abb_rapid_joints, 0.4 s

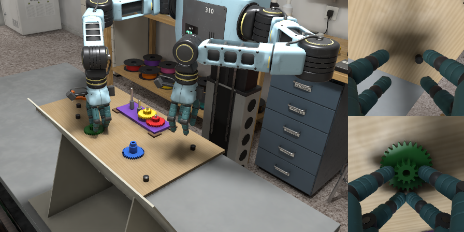R joints 86 16 -100 75 -91 79 -14, 518 -42 34, 0 0 -100, -28 -96 0, 25, tips 19 -20 131, 19 21 131, -19 7 131, -19 -7 131. L joints 91 62 -93 123 -91 88 -94, 401 213 106, 0 0 -100, -91 -42 0, 37, tips 19 27 131, 19 -27 131, -19 -26 131, -19 26 131. Torso joints 729. Base. Camera 1020 806 608, -61 -62 -49, -73 68 4
T_ROB_R: MoveAbsJ [86.3,16.1,-99.6,75.2,-90.7,78.9,-14.0], vmax, fine, tool0;
T_ROB_R: g_MoveTo 25.2;
T_ROB_R: Set_thumb [18.5,-20.2,131.2];
T_ROB_R: Set_index [18.6,21.3,130.8];
T_ROB_R: Set_middle [-18.6,6.8,131.3];
T_ROB_R: Set_ring [-18.6,-7.3,131.5];
T_ROB_L: MoveAbsJ [90.9,61.8,-92.9,122.6,-90.8,88.0,-94.2], vmax, fine, tool0;
T_ROB_L: g_MoveTo 37.1;
T_ROB_L: Set_thumb [18.9,26.6,131.0];
T_ROB_L: Set_index [18.6,-26.7,131.2];
T_ROB_L: Set_middle [-18.6,-26.4,131.0];
T_ROB_L: Set_ring [-18.6,26.2,131.3];
Set_torso [729.0];
Set_base [0.0,0.0,0.0];

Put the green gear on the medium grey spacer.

T_ROB_R: MoveAbsJ [87.0,16.3,-99.2,75.6,-90.3,79.7,-13.9], vmax, fine, tool0;
T_ROB_R: g_MoveTo 6.1;
T_ROB_R: Set_thumb [18.5,-8.5,126.8];
T_ROB_R: Set_index [18.6,3.8,124.6];
T_ROB_R: Set_middle [-18.6,-7.6,122.2];
T_ROB_R: Set_ring [-18.6,8.2,122.4];
T_ROB_L: g_MoveTo 36.9;
T_ROB_L: Set_thumb [19.0,26.5,131.0];
T_ROB_L: Set_index [18.6,-26.3,131.2];
T_ROB_L: Set_middle [-18.6,-27.1,131.6];
T_ROB_L: Set_ring [-18.6,26.3,131.2];
Set_base [0.1,0.0,0.0];
